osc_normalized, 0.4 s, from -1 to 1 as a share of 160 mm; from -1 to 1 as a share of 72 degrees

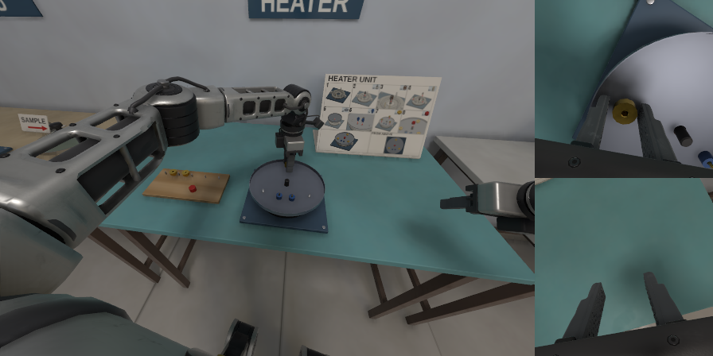R 450 -299 955, 57 4 -82, 7 -100 0, 45. L 573 89 878, 0 0 -100, -92 -40 0, 34. Base. Head 17 44. Camera 119 24 1255, 69 21 -70, 29 -96 0

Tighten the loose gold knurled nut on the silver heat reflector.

[0.000, 0.000, 0.000, 0.000, 0.000, 0.000, 0.17, 0.001, 0.004, 0.000, -0.002, 0.000, 0.626, 0.39, 0.000, 0.000, 0.000, 0.000, 0.000]
